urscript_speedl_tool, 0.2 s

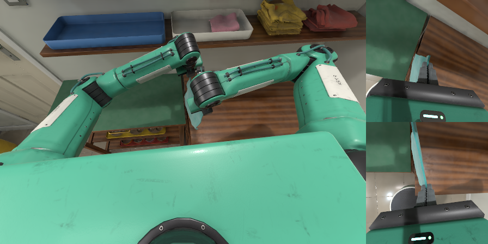R 84 440 286, 11 93 35, 95 -20 25, 3. L 30 441 487, 8 89 44, 95 -21 25, 3. Base. Camera 1468, 0 90 45, 100 0 0

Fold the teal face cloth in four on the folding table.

speedl(in_tool([0.000, 0.002, 0.001, 0.00, 0.00, 0.00]), a=5) # right
rq_move(254) # right
speedl(in_tool([0.000, 0.002, 0.001, 0.00, 0.00, 0.00]), a=5) # left
rq_move(255) # left
set_base([-0.009, -0.293, 0.01])
